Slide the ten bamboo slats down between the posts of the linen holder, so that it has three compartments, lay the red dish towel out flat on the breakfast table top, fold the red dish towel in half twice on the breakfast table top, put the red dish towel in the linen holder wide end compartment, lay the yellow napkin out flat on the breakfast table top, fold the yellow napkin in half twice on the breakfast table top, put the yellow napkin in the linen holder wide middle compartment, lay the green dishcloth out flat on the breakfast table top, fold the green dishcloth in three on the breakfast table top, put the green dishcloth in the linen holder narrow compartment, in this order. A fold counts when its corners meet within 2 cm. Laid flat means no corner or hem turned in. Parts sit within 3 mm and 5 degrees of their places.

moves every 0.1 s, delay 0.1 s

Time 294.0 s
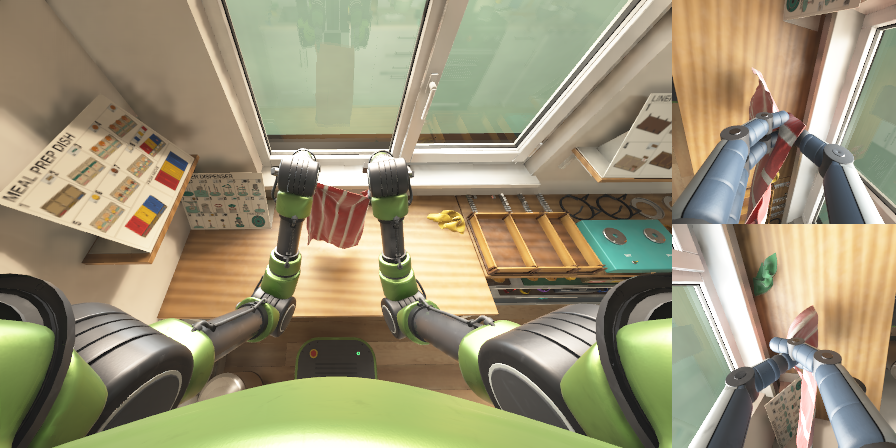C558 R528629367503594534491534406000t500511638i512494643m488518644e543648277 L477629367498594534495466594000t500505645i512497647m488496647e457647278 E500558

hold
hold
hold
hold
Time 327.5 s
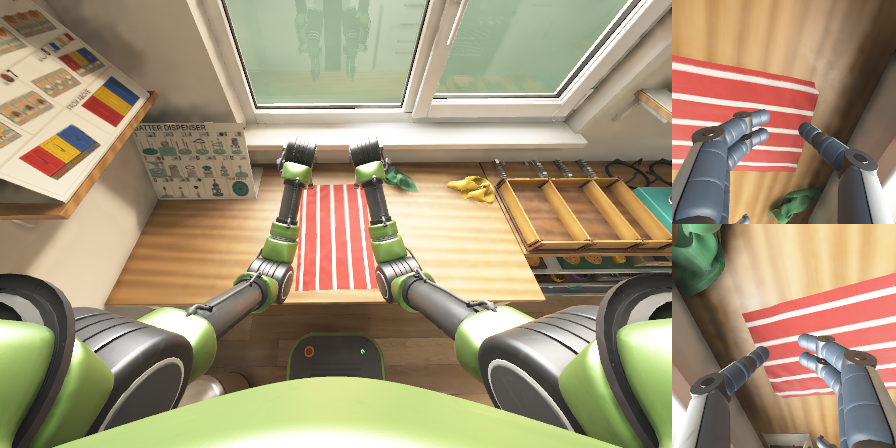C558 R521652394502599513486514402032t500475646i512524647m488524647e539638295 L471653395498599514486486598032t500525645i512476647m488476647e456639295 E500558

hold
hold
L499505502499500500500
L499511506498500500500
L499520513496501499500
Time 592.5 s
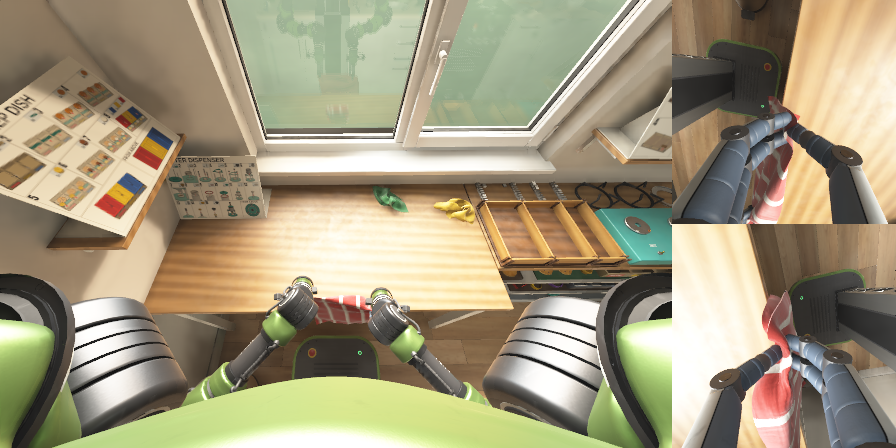C558 R532703290500600502489502401000t500491646i512508648m488507648e589639209 L474696297500600498490502599000t500511645i512499645m488500646e416646217 E500558

R499515528510503499500 L500516538
R499510532510503498500 L499513538
R499506535510503498500 L499509539
R500503535510503498500 L499507538
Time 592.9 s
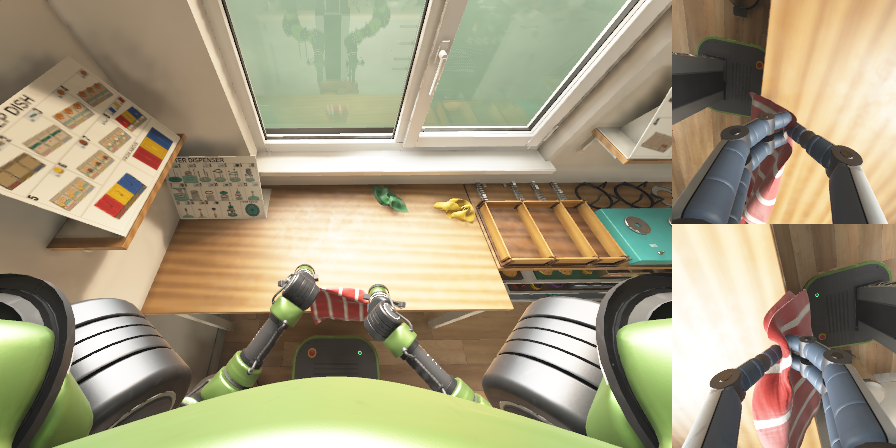C558 R532708297502599510486510402000t500491646i512508648m488507647e585642211 L474701307500600498490502599000t500511645i512499645m488500646e425649221 E500558

R500501532509502499500 L500505535
R500500527508502499500 L499504530
R499499521507501499500 L499503524
R500499515505501499500 L499503518
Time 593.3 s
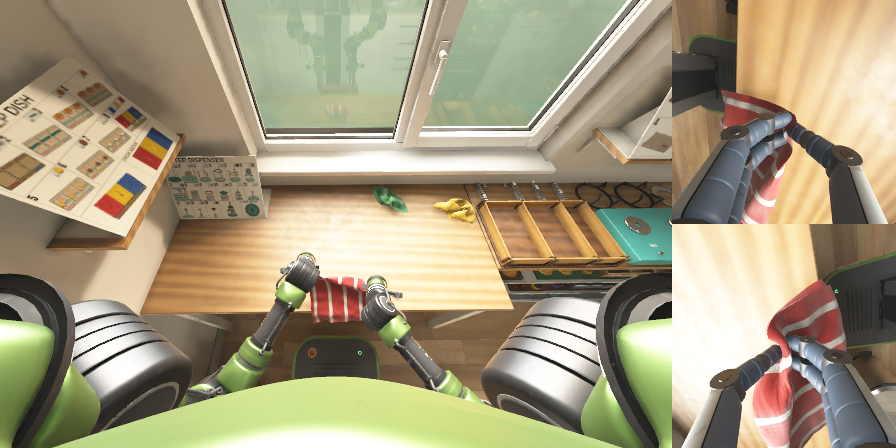C558 R532709309503598520483521404000t500491646i512508648m488507647e580645213 L474703319500600498490502599000t500511645i512499645m488500646e433652227 E500558

R500499509
L499501505
hold
hold
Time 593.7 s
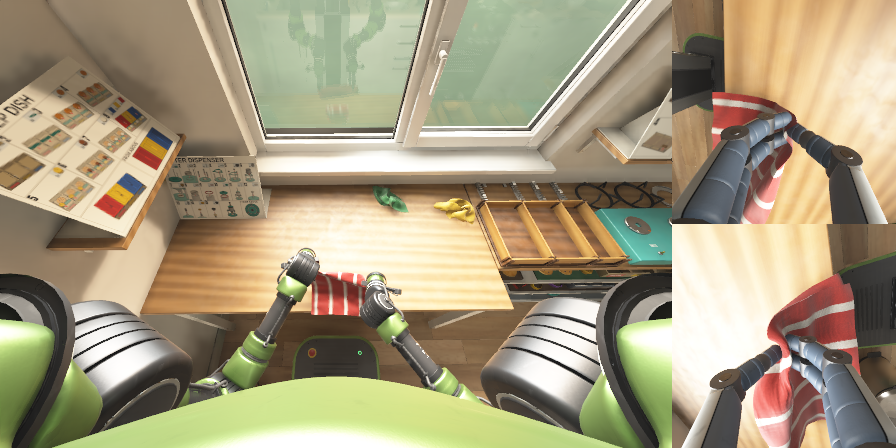C558 R532708312504597524483524404000t500491646i512508648m488507647e578646214 L474704323500600498490502599000t500511645i512499645m488500646e435653230 E500558

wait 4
R500499502502500500500 L500500502
R501499505503500499500 L500501506
R500499509505499499500 L500503512
R500499512507498499500 L500505517
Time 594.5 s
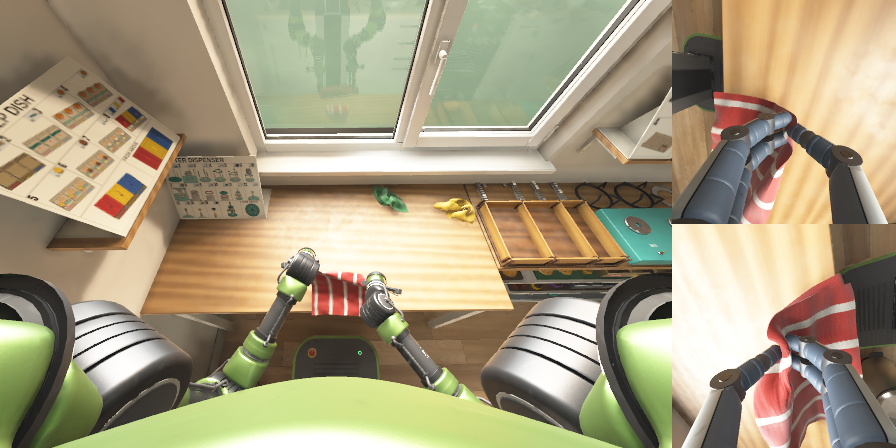C558 R532708313504597525483525405000t500491646i512508648m488507647e578646214 L474704323500600498490502599000t500511645i512499645m488500646e436653231 E500558

R500499517509498499500 L501506523
R501499521511497499500 L501506528
R500498524512497499500 L501506530
R499498525512497499500 L500505530
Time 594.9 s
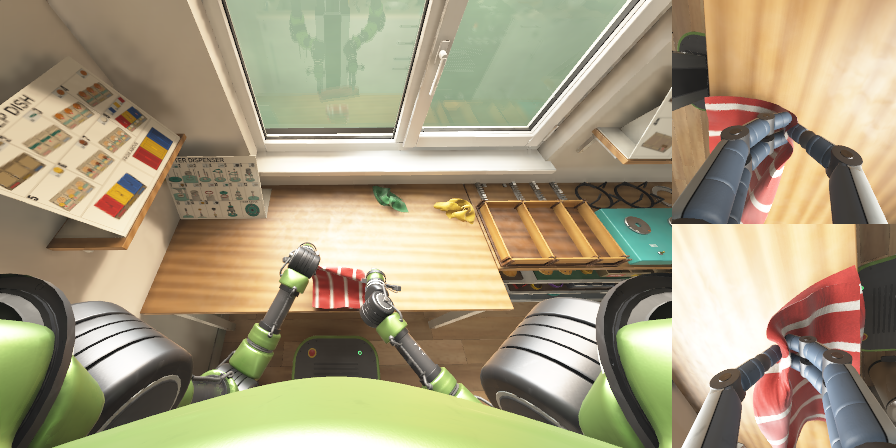C558 R532708318505594533485533407000t500490646i512508648m488507647e577646214 L474706330500600498490502599000t500511645i512499645m488500646e439654236 E500558

R499498525512497498500 L500505530
R500499524512497498500 L500505530
R500499524513497498500 L500505530
R500500524513497499500 L501505530
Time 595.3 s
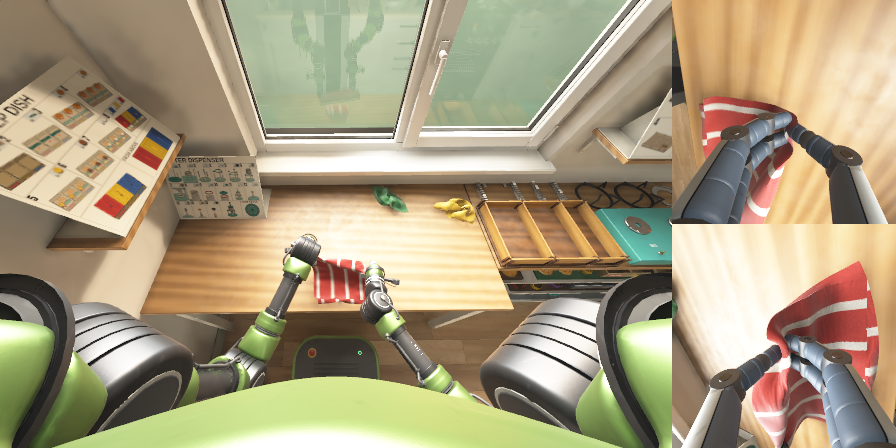C558 R532708326505589545489545411000t500490646i512508648m488507647e574647215 L474708340500600498490502599000t500511645i512499645m488500646e443654244 E500558

R500499524513497499500 L500505531
R500499524513497499500 L500505532
R500499524513497498500 L500505532
R500500524513497498500 L500504530
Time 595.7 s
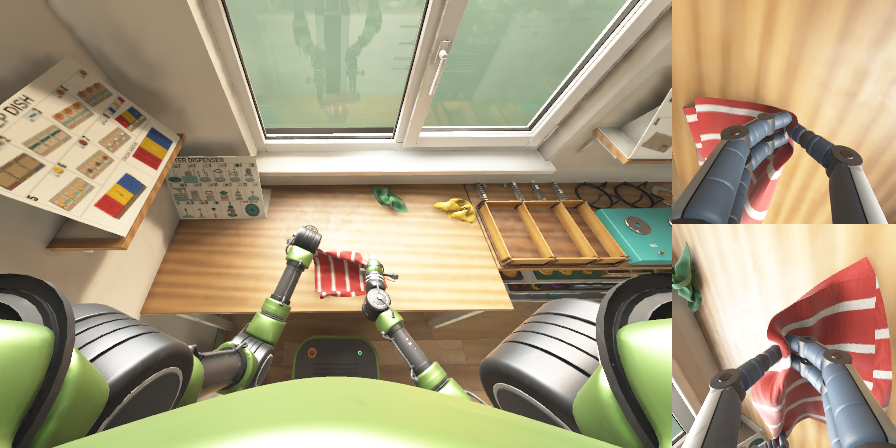C558 R532707334504582557492557418000t500490646i512508648m488507647e571648217 L474710350500600498490502599000t500511645i512499645m488500646e446654252 E500558

R500499522511497499500 L500504527
R500499518510497499500 L500503523
R500498515508498499500 L500503518
R500499511506498499500 L500502513
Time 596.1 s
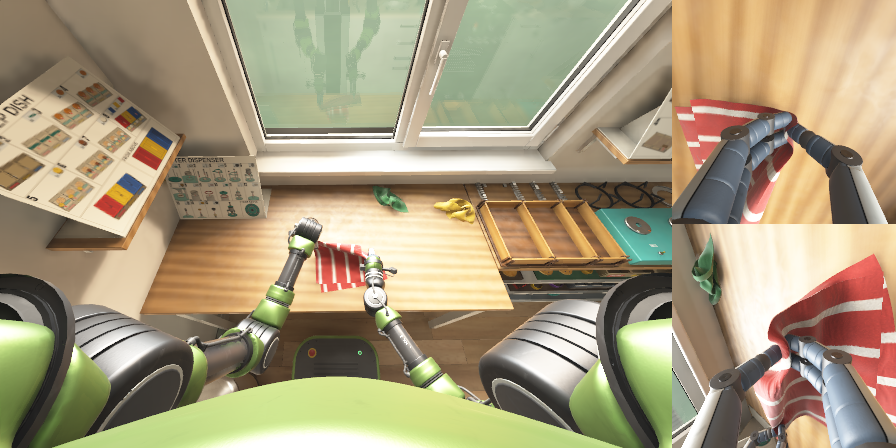C558 R532707342504574567496567426000t500490646i512507648m488507647e568650219 L475711359500600498490502599000t500511645i512499645m488500646e448653260 E500558

R500499507 L500500509
hold
hold
hold
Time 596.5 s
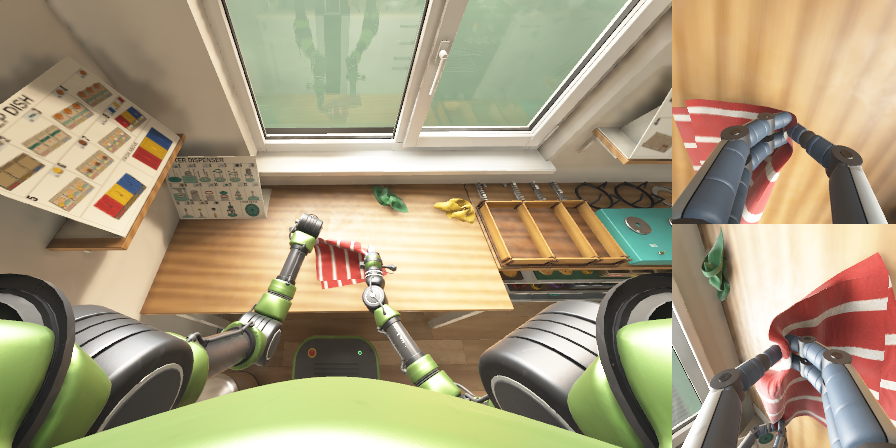C558 R532707345503571570498570429000t500490646i512507648m488507647e566650221 L475712362500600498490502599000t500511645i512499645m488500646e449652264 E500558

hold
R501497501499500500500 L500496500
R501495503496501500500 L500492502
R501491507493501501500 L500486503500501500500
R500488510490501501500 L500480504
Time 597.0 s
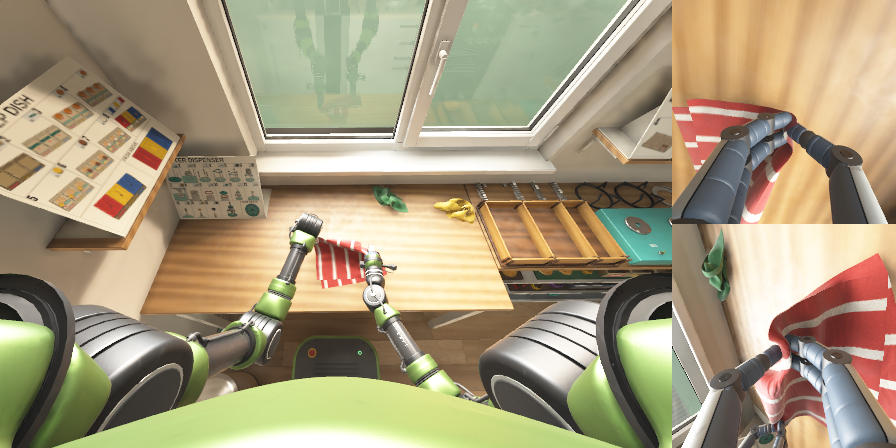C558 R532707346503572570498570428000t500490646i512507648m488507647e566650221 L475711363500600498490502599000t500511645i512499645m488500646e449652264 E500558

R499485514486500501500 L500475505501502500500
R498481517483500501500 L499470506
R498480520482499501500 L500467507501502500500
R498479522481499501500 L500465508
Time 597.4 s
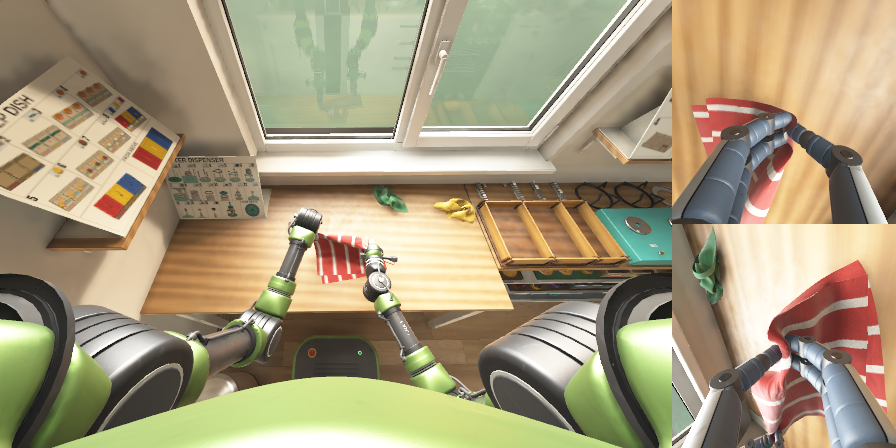C558 R532703350503580559496559420000t500491646i512507648m488507647e563652224 L475704364500600499491501600000t500511645i512499645m488500646e450652265 E500558

R499479525481499501500 L500465510501501500500
R500478528482499501500 L499466512501501500500
R500478531483500501500 L500467514
R500479533484500501500 L501468516
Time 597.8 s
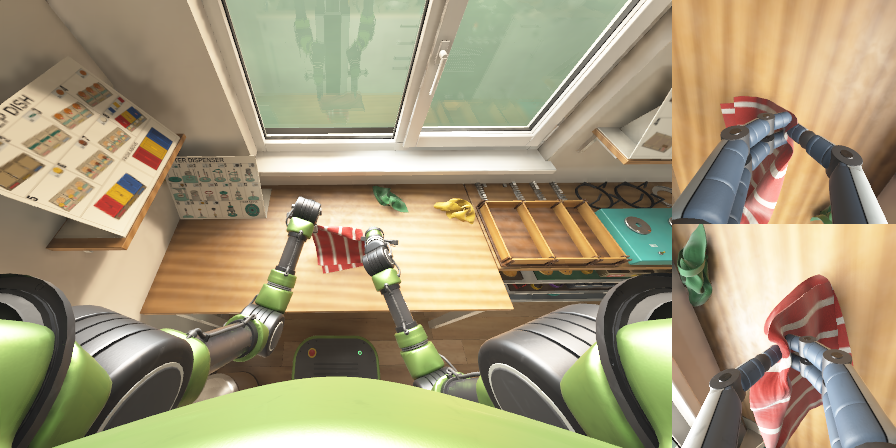C558 R532697357502591542495542409000t500491646i512508648m488507647e557654235 L475694368500600500493500600000t500511645i512499645m488500646e451651269 E500558

R501481533485501501500 L501468517
R501482533485501501500i500472484 L501468517
R502482533485501501500 L501467518
R502482533485501500500 L502466518
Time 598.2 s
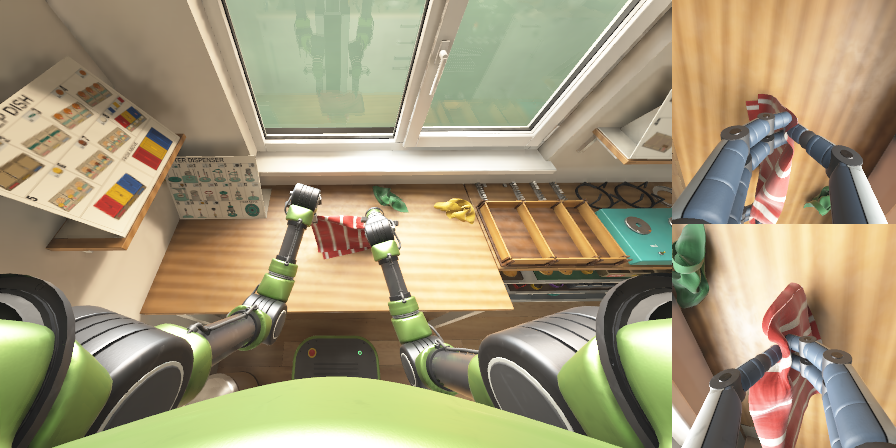C558 R532691367501597526494526404000t500491646i512508648m488507647e552654252 L475684373500600500493500600000t500511645i512499645m488500646e452649275 E500558

R502482533486501500500 L502465519
R503482533488501500500 L502466520
R502484534490501501500 L500469522
R502486534492501501500 L500474525
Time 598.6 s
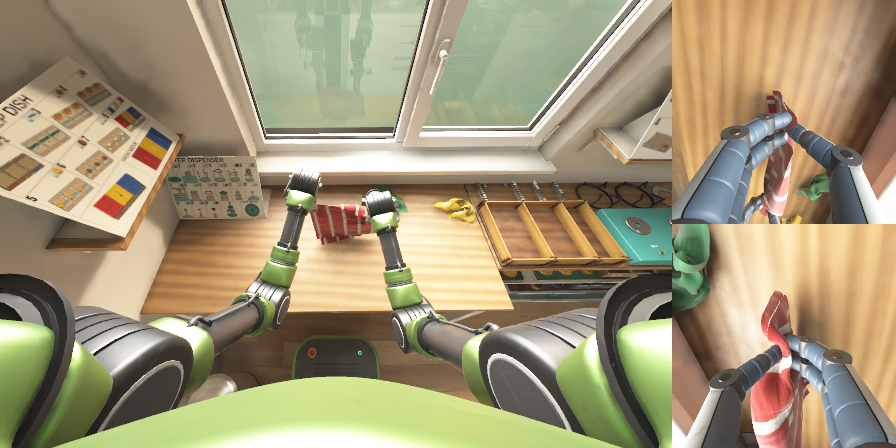C558 R533686377501599510493511401000t500491646i512508648m488507647e548651271 L476673379500600500493500600000t500511645i512499645m488500646e454646283 E500558

R500490534 L499480530
R499492533496500500500t500531481 L500485533
R499494531 L500490532
R499494527498500500500 L500493527
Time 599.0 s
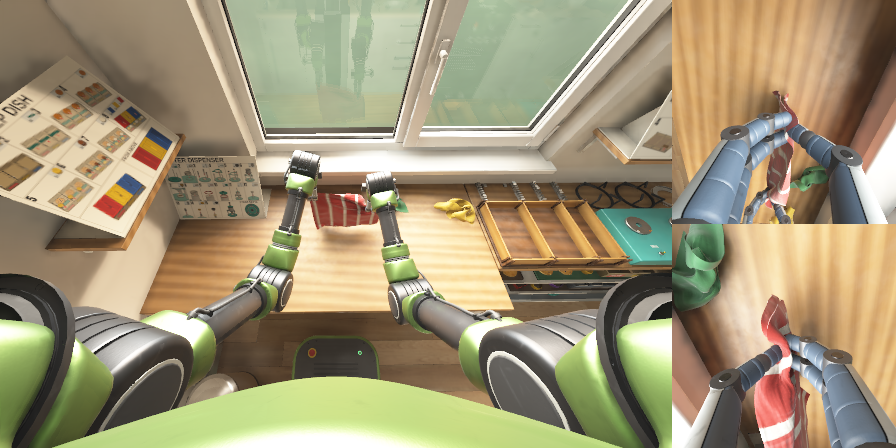C558 R533683388500600503492503400000t500491646i512508649m488507647e546645285 L476666388500600500493500600000t500511645i512499645m488500646e456641292 E500558

R499496521 L499495521
R499497515499500500500 L499496515
L499497509
R500498503
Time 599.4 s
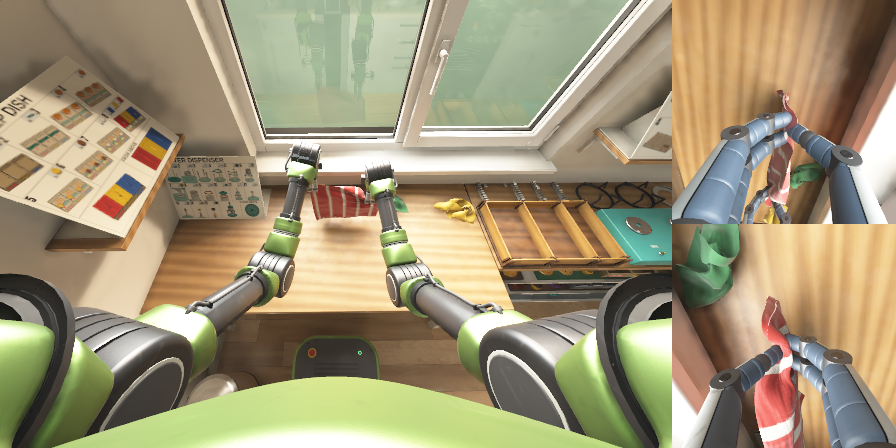C558 R533682396500600501492501400000t500491646i512508649m488507647e545641293 L476665396500600499493501600000t500511645i512499645m488500646e457636298 E500558

hold
hold
hold
hold
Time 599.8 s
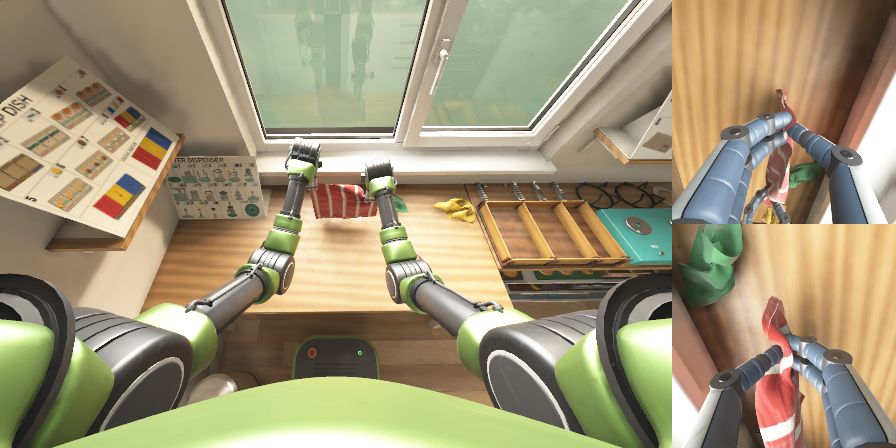C558 R533682397500600500493500400000t500491646i512508649m488507647e545640294 L476665397500600500493500600000t500511645i512499645m488500646e457635299 E500558

hold
hold
hold
hold
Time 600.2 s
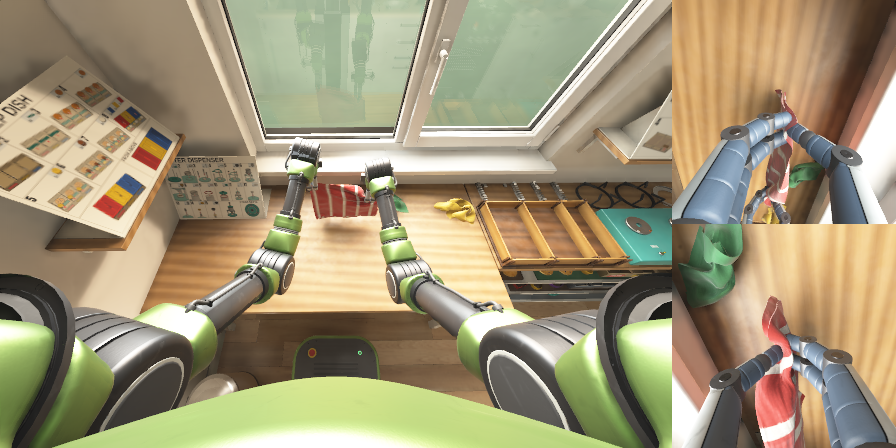C558 R533682397500600500493500400000t500491646i512508649m488507647e545640294 L476665397500600500493500600000t500511645i512499645m488500646e457635299 E500558

hold
hold
hold
hold
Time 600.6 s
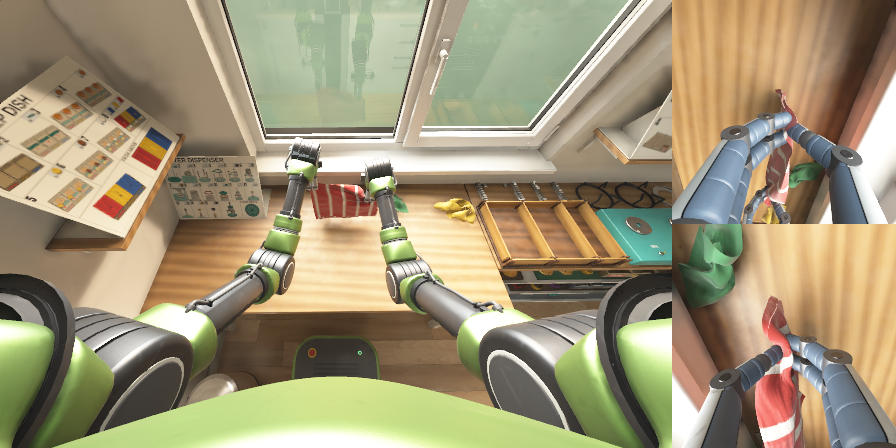C558 R533682397500600500493500400000t500491646i512508649m488507647e545640294 L476665397500600500493500600000t500511645i512499645m488500646e457635299 E500558

hold
R500503490 L501499490
R499507480 L503500480
R499514466 L506502466
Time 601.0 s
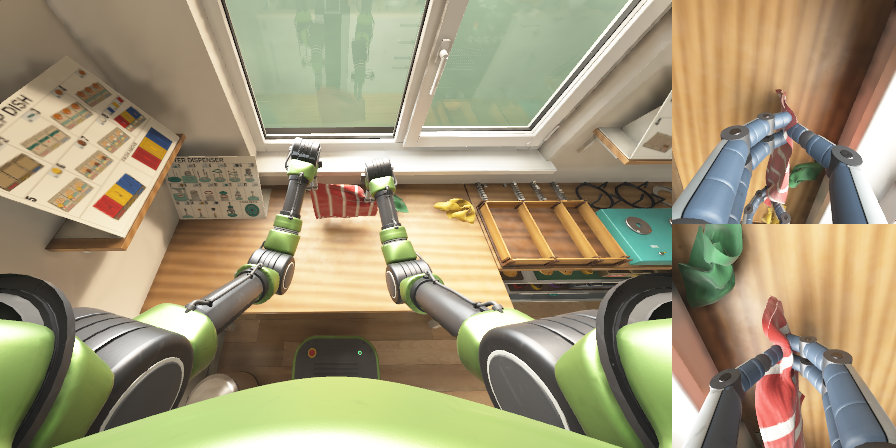C558 R533682397500600500493500400000t500491646i512508649m488507647e545640294 L476665397500600500493500600000t500511645i512499645m488500646e457636299 E500558

R499519457 L507504456
R499523452 L507505451
R499525451 L506506450
R500526452 L503508452
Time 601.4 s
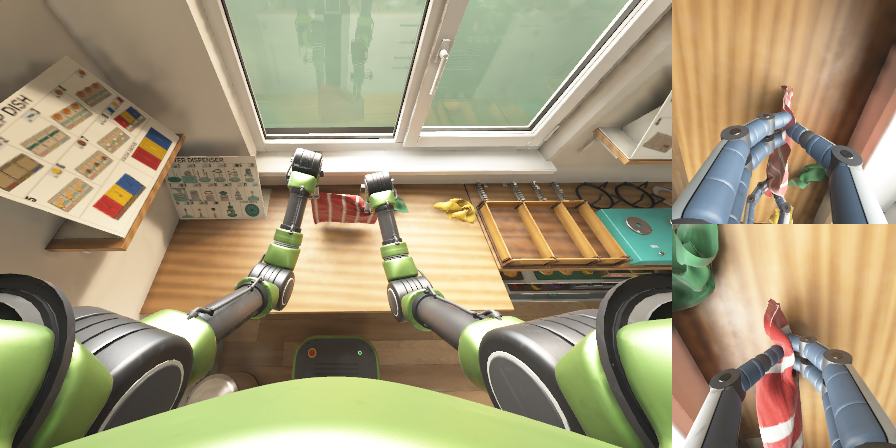C558 R532687385500600501493501400000t500491646i512508649m488507647e547646283 L478666385500600500493500600000t500511645i512499645m488500646e456642290 E500558

R501526454 L500512453
R502526455 L499518454
R502527456 L498523454
R502527457 L499529454
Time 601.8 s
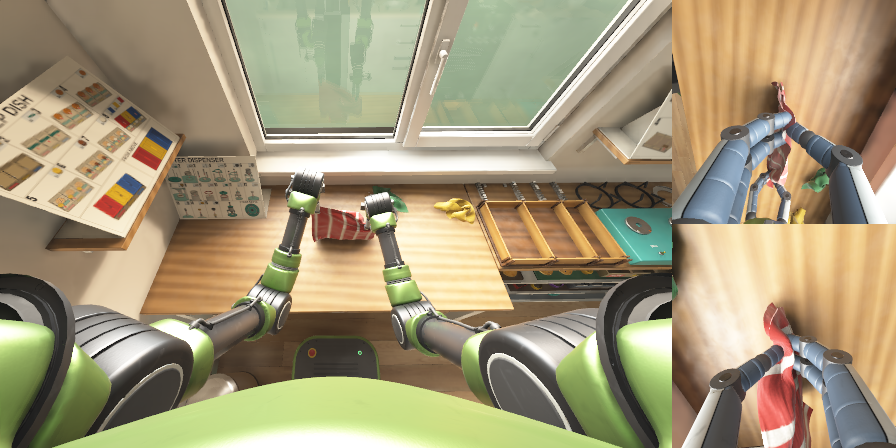C558 R532695371500600501493501400000t500491646i512508649m488507647e549651269 L478669371500600500493500600000t500511645i512499645m488500646e454648277 E500558

R501528460 L500534455
R500526463 L499536457
R498525465 L498535459
R498523468 L498535460
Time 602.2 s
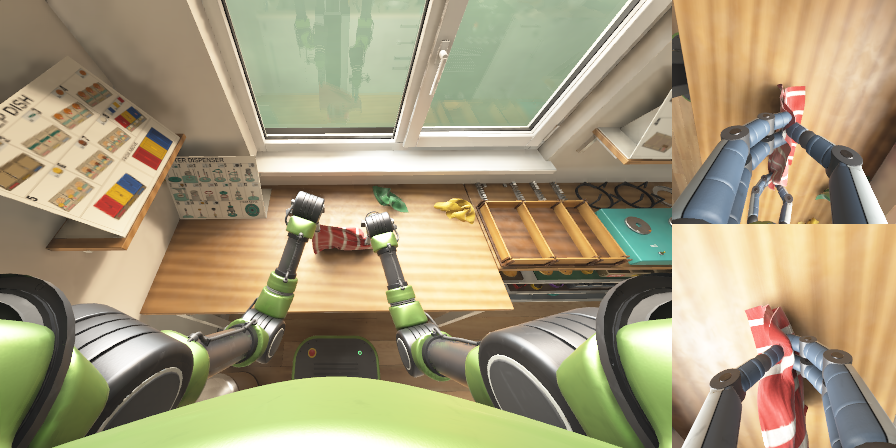C558 R533704359500600501493501400000t500491646i512508649m488507647e551654257 L478679357500600500493500600000t500511645i512499645m488500646e450652263 E500558

R499522470 L498535460
R500520471 L498537459
R500520472 L498538459
R500519473 L498539460
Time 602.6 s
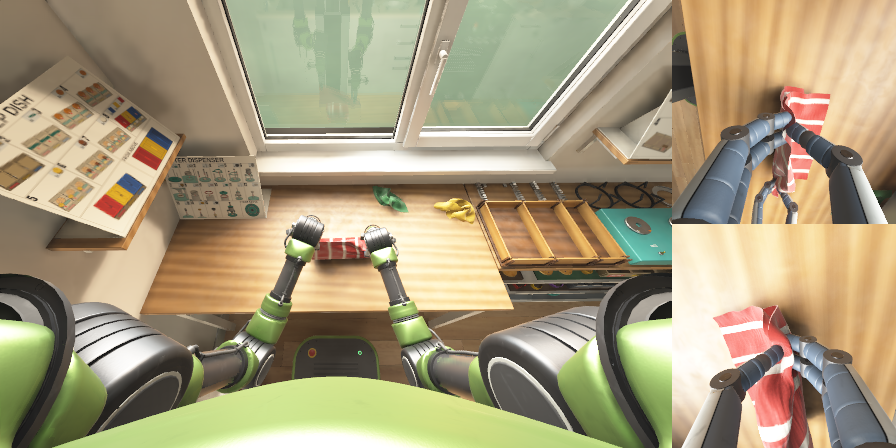C558 R533711349500600500493500400000t500491646i512508649m488507647e553654247 L478691345500600500493500600000t500511645i512499645m488500646e445654250 E500558

R499519474 L498538461
R499516476 L498538462
R499514476 L497538463
R499512477 L497536463
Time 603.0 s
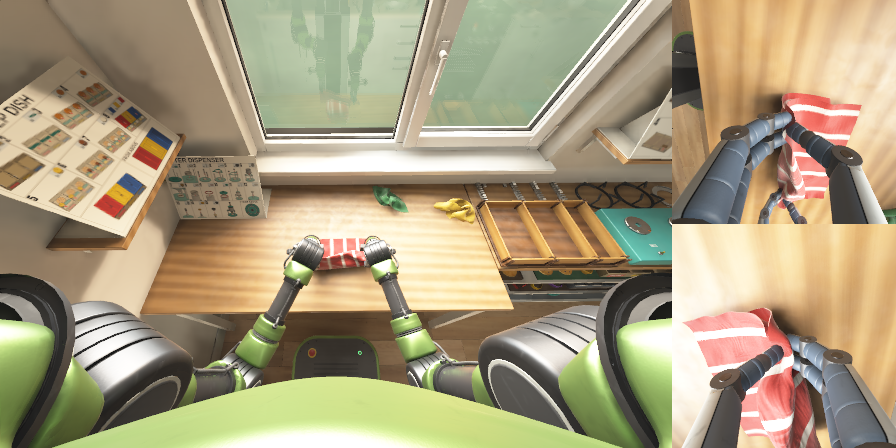C558 R532717341500600500493500400000t500491646i512508649m488507647e555654241 L477703333500600500493500600000t500511645i512499645m488500646e440654238 E500558

R499511477 L497534463
R499510478 L497533464
R499509480 L497532466
R500508484 L498529471
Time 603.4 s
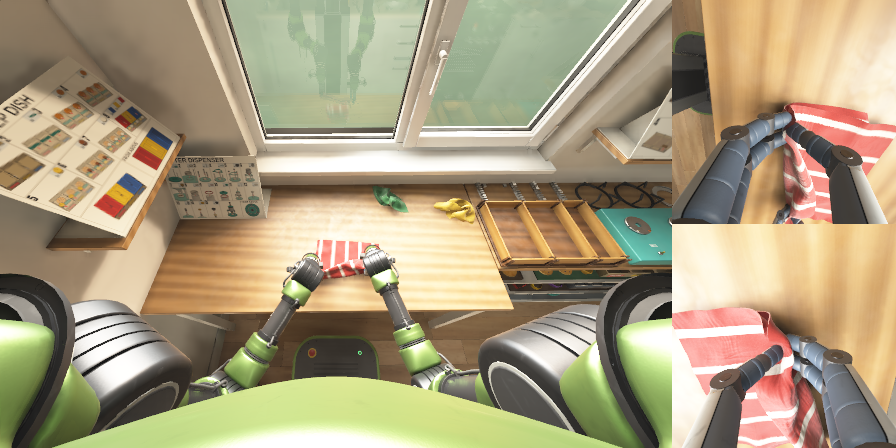C558 R532721334500600500493500400000t500491646i512508649m488507647e557654235 L477714321500600500493500600000t500511645i512499645m488500646e434653230 E500558

R501506487 L499524476
L500516485
hold
hold
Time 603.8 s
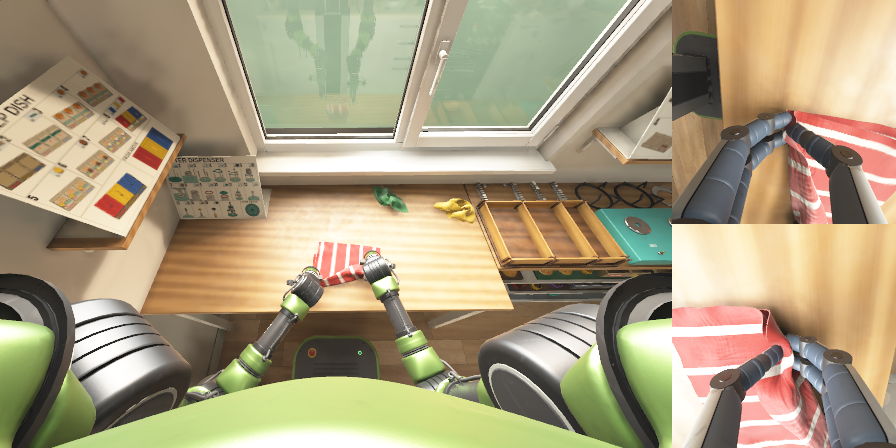C558 R532723330500600501493501400000t500491646i512508649m488507648e559653232 L476723314500600500493500600000t500511645i512499645m488500646e430651226 E500558

hold
R501500499
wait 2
R500499499t500526484i500475486m500478488
R500496499t500509494i500492494m500494495
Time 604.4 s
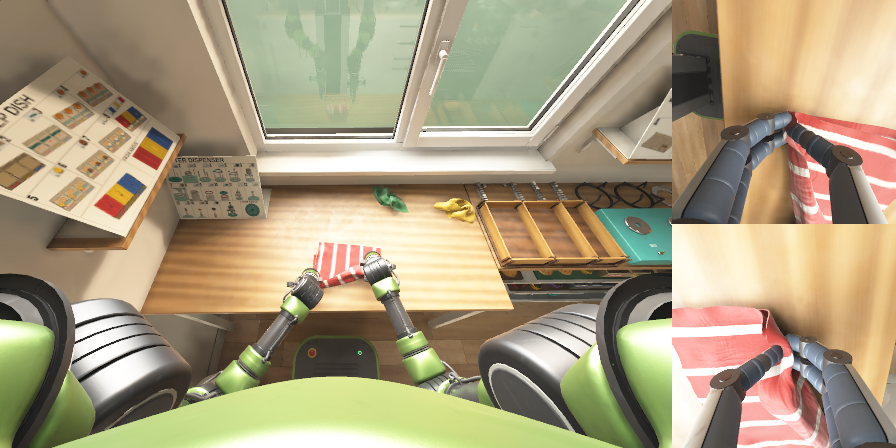C558 R532723330500600500493500400000t500491646i512508649m488507648e559653231 L476724313500600500493500600000t500511645i512499645m488500646e430651225 E500558

R500492499t500488499i500512498m500513499
R500486500t500480500i500519498m500520499
R500478503t500478501i500521499m500521500
R500471506t500488501i500512500m500512500
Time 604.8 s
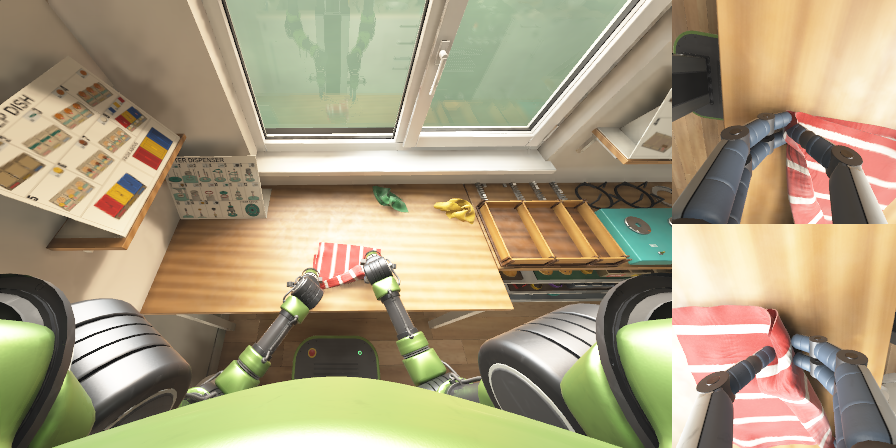C558 R532721330500600500493500400026t500478645i512520646m488521646e559653231 L476724313500600500493500600000t500511645i512499645m488500646e430651225 E500558

R500466511m500504500
R500466516
R500470519t500501500
R500477520
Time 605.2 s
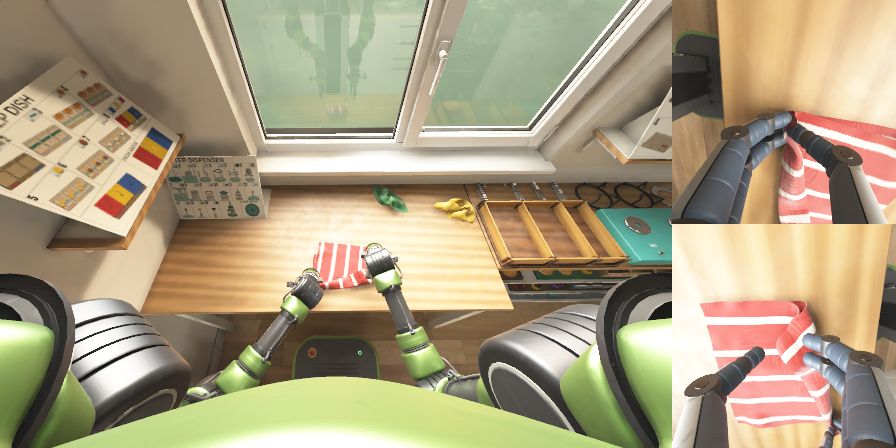C558 R532711333500600501493501400041t500470645i512528646m488528646e558653233 L476724313500600500493500600000t500511645i512499645m488500646e430651225 E500558

R499484517
R499490513
hold
hold
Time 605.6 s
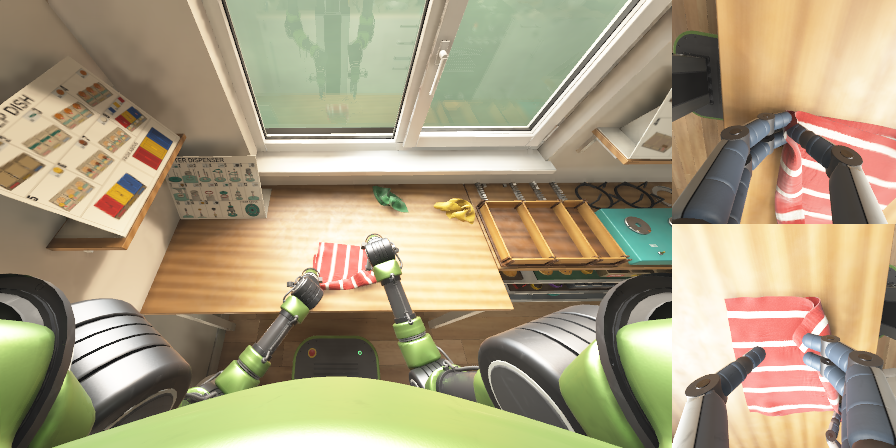C558 R532706339500600500493500400040t500471645i512528646m488528646e556654238 L476724313500600500493500600000t500511645i512499645m488500646e430651225 E500558

hold
hold
R499503497500498500500t500497500i500503500m500503500
R497508494499496500500
R493514489498492500500
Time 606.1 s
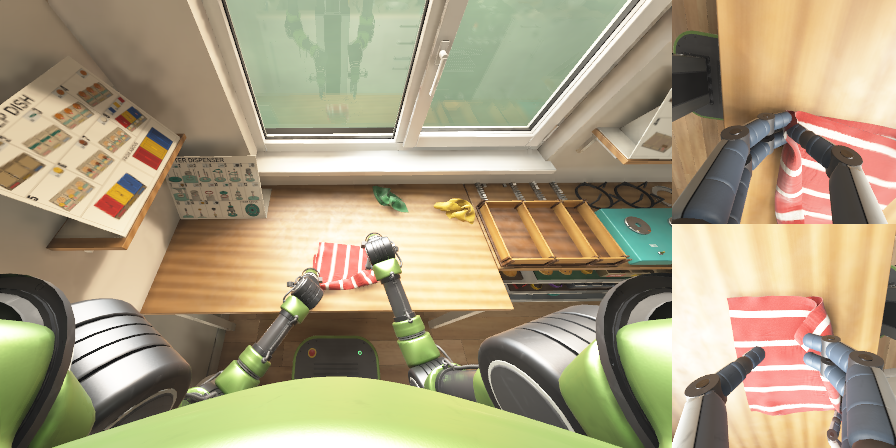C558 R532706339500600500493500400043t500470645i512529646m488529646e556654239 L476724313500600500493500600000t500511645i512499645m488500646e430651225 E500558

R490520485498490500500
R489524482498489500500
R489527483498490500500
R492528486499492500500
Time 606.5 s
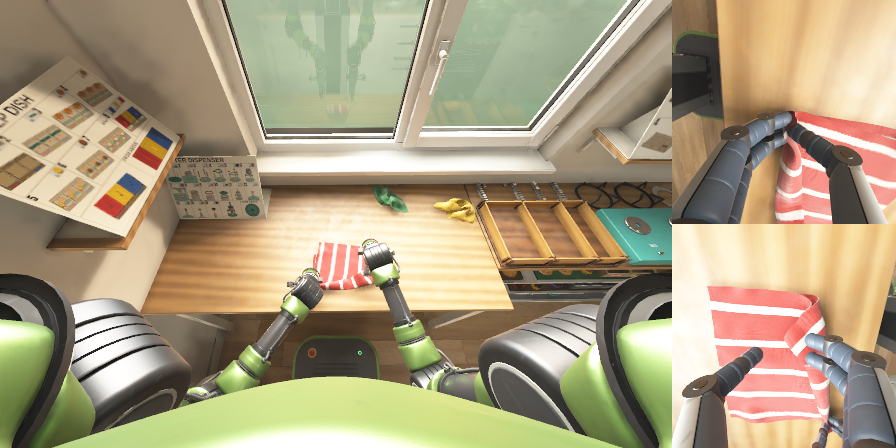C558 R530711335501600498502498400046t500468645i512531646m488531646e557654237 L476724313500600500493500600000t500511645i512499645m488500646e430651225 E500558

R494528491499495500500
R498526495
R499521497
R500513499
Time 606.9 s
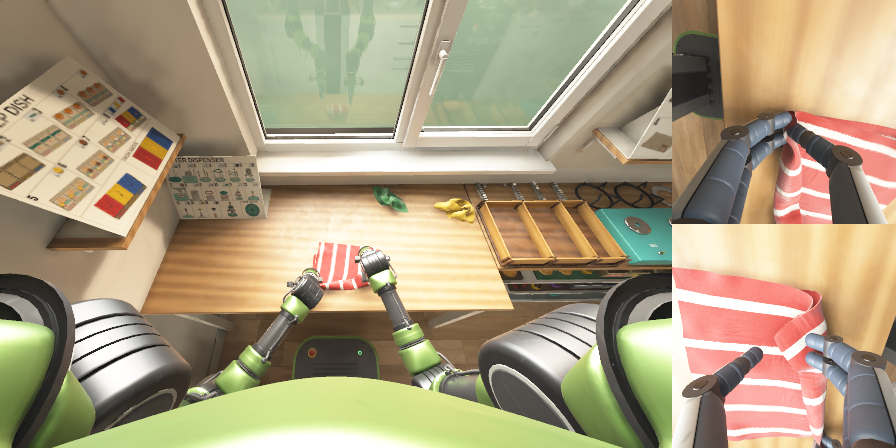C558 R527721332501600497509496401046t500468645i512531646m488531646e557654236 L476724313500600500493500600000t500511645i512499645m488500646e430651225 E500558

R501507499
hold
hold
hold
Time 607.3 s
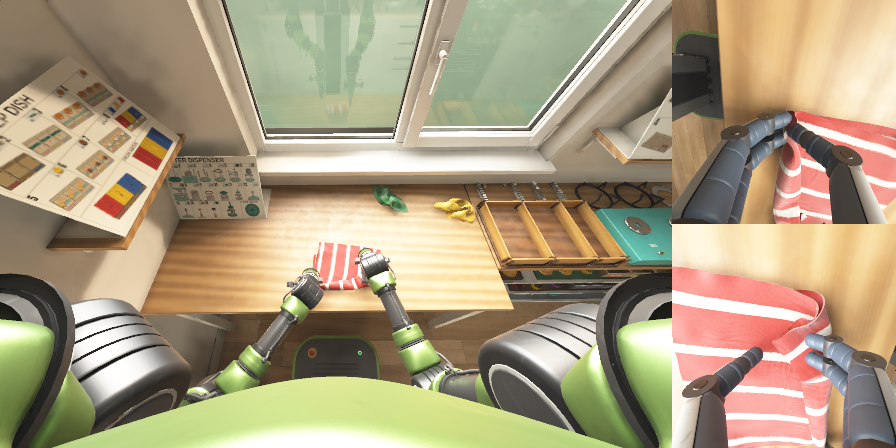C558 R528724332501600497509496401046t500468645i512531646m488531646e557654236 L476724313500600500493500600000t500511645i512499645m488500646e430651225 E500558

hold
R502501500499501500500
R504503500498503500500
hold
R503501500
R502500500499501500500
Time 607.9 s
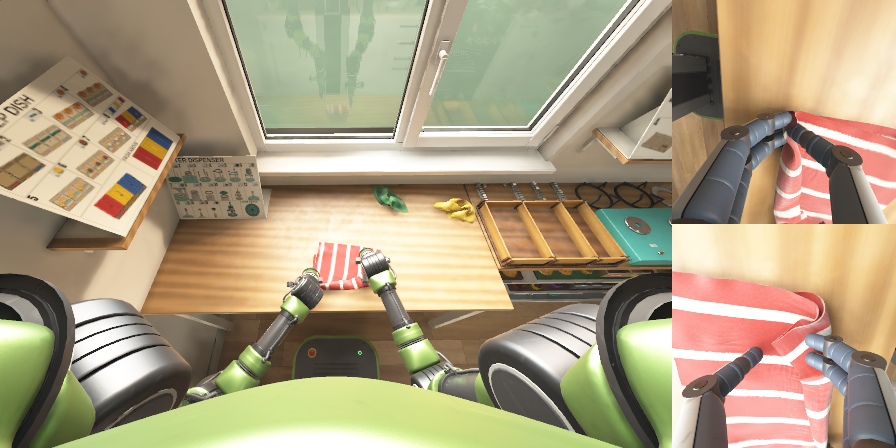C558 R529724332501600495507495400046t500468645i512531646m488531646e557654237 L476724313500600500493500600000t500511645i512499645m488500646e430651225 E500558

hold
hold
R500500499i500500501
R500500498t500505500i500496500m500495500
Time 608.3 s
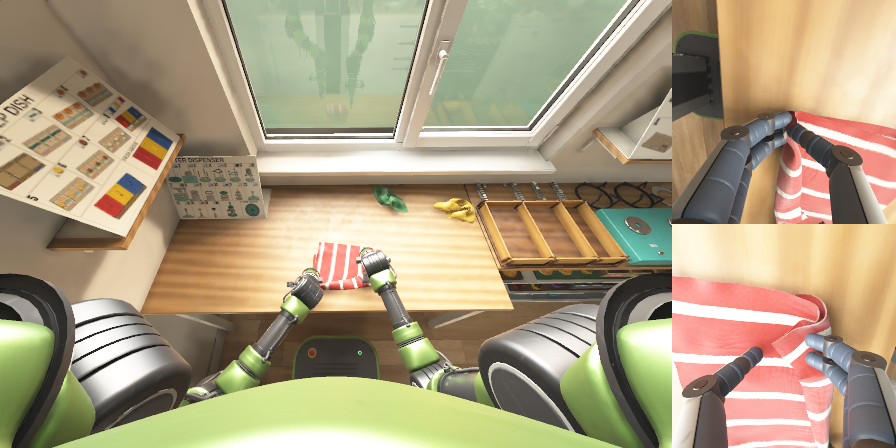C558 R529725332501600494507494400046t500468645i512531646m488531646e557654237 L476724313500600500493500600000t500511645i512499645m488500646e430651225 E500558

R500500497i500495500
R500500495t500505500i500495500
R501500495t500505500i500495500m500496500
R501500495t500505500i500495500m500496500
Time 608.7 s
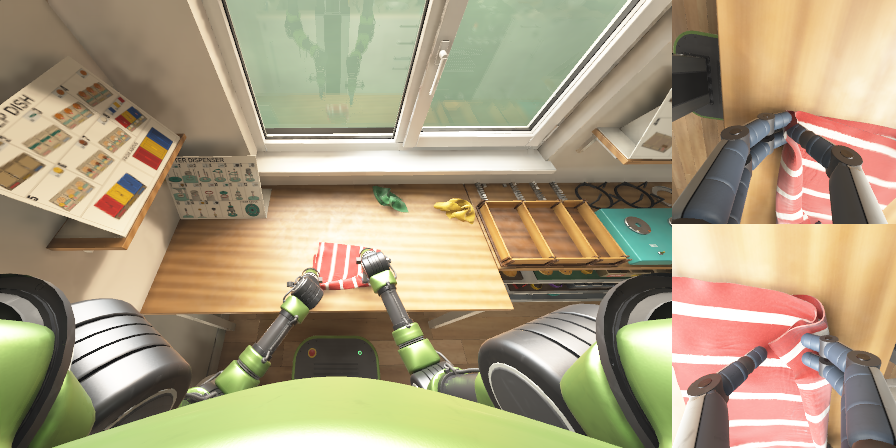C558 R529725331501600494507494400036t500473645i512526647m488526646e557654237 L476724313500600500493500600000t500511645i512499645m488500646e430651225 E500558

R501500495t500505500i500495500m500496500
R501500495t500505500i500495500m500496500
R501500495t500505500i500495500m500496500
R501500495t500505500i500495500m500496500
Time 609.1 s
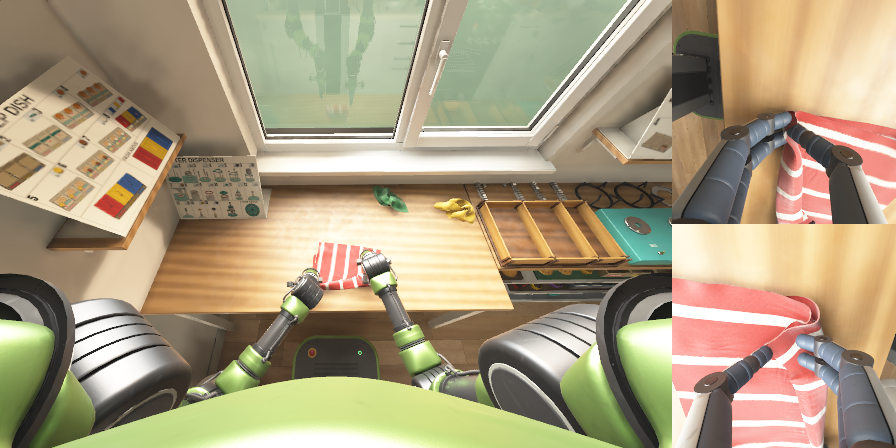C558 R529725330501600494507494400024t500480645i512521646m488521646e557654235 L476724313500600500493500600000t500511645i512499645m488500646e430651225 E500558

R501500494t500505500i500495500m500496500
Rt500505500i500495500m500496500
Rt500505500i500495500m500496500
R500500498t500505500i500495500m500496501
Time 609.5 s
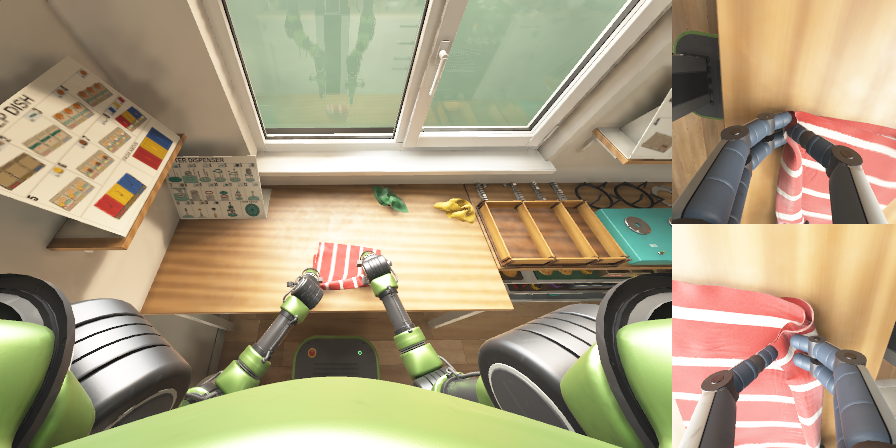C558 R530725329501600494507494400013t500485645i512515647m488516646e558654234 L476724313500600500493500600000t500511645i512499645m488500646e430651225 E500558

Rt500505500i500495500m500496501
Rt500505500i500495500m500496500
Rt500505500i500495500m500494500
Rt500506500i500494500m500494500
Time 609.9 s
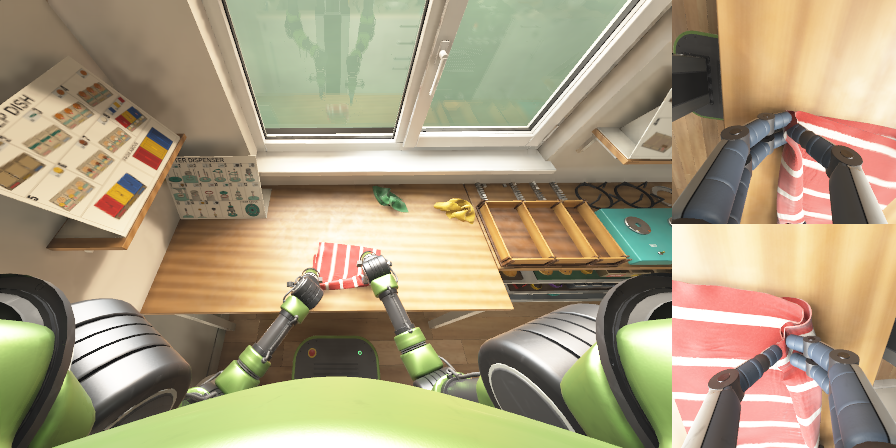C558 R529725329501600494507494400004t500490646i512510647m488513647e558654234 L476724313500600500493500600000t500511645i512499645m488500646e430651225 E500558

Rt500507499i500494499m500494499
Rt500502499i500492499m500493499
Ri500497499m500492499
hold
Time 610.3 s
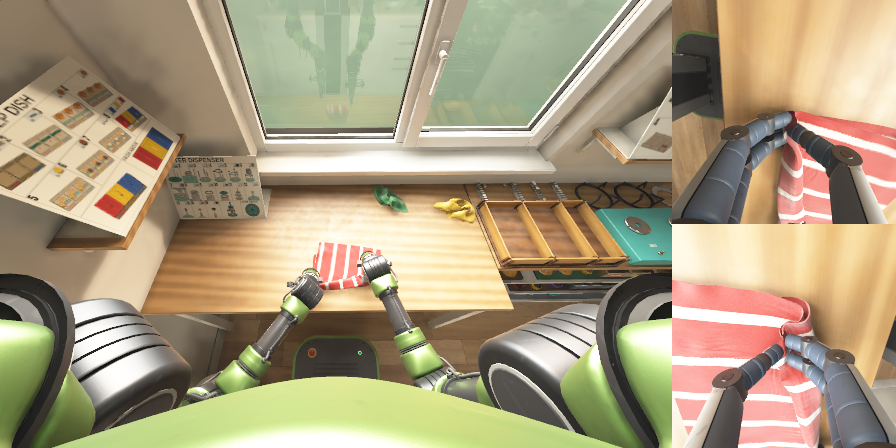C558 R529725329501600494507494400002t500490647i512509648m488509648e558654234 L476724313500600500493500600000t500511645i512499645m488500646e430651225 E500558

Rm500492498
Rt500509496i500492497m500493497
R500499499t500520489i500483492m500485492 L500498500
R501495497500501500500t500530482i500475487m500477487 L499495500
R502489494501502500500t500530481i500474486m500476486 L499491501
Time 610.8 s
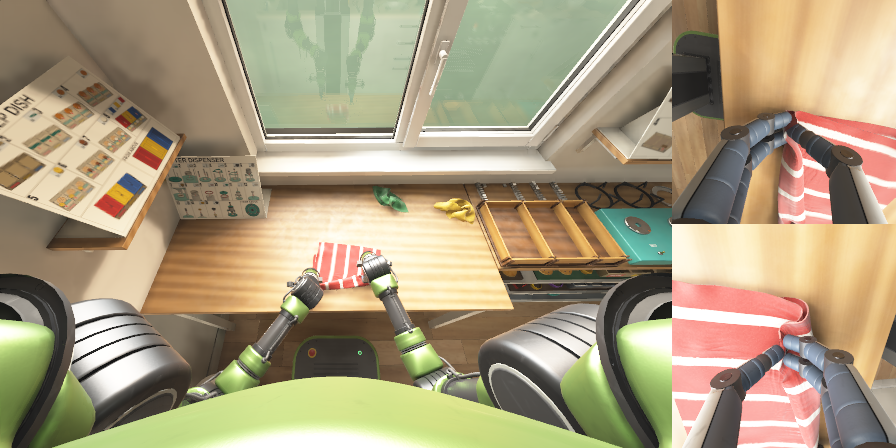C558 R530725328501600494507494400000t500492645i512507647m488506647e558654234 L476723313500600500493500600000t500511645i512499645m488500646e430651225 E500558

R504481490 L498486501499499500500
R505475488502503500500 L498481502
R505471486501503500500i500480488 L498477503499498500500
R503468488501504500500 L498474504499498500500
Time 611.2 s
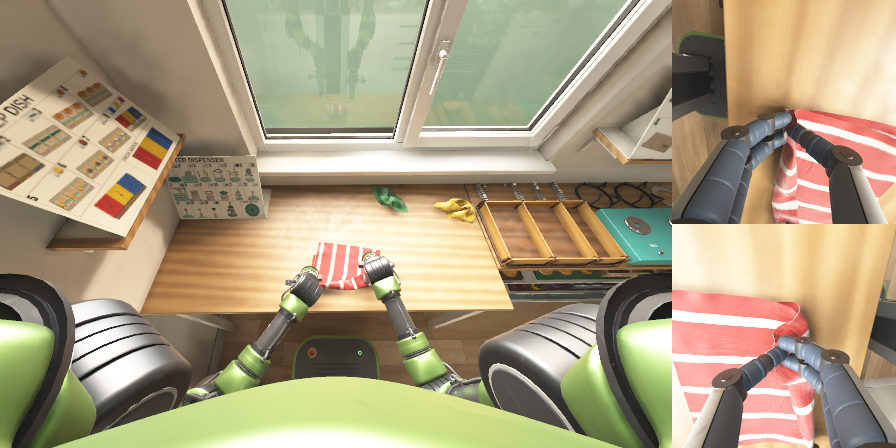C558 R531720326501600495505495400000t500495644i512502646m488505646e559653230 L476720313500600499492501600000t500511645i512499645m488500646e430651225 E500558

R502466490501504500500 L498472504
R502465494 L499470505499498500500
R502464497501503500500 L499469505
R502464499501503500500 L500467506
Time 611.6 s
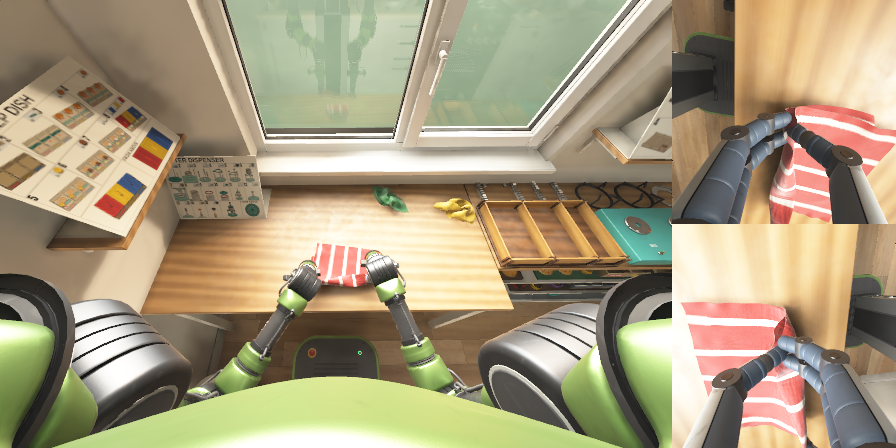C558 R532708323500600497500497400000t500495644i512502646m488505646e561652226 L475710315501600498490502600000t500511645i512499645m488500646e431651225 E500558

R503462500501503500500 L500466507
R503462500500503500500 L499464508
R503461500500503500500 L498462509
R503461501500503500500 L498459509
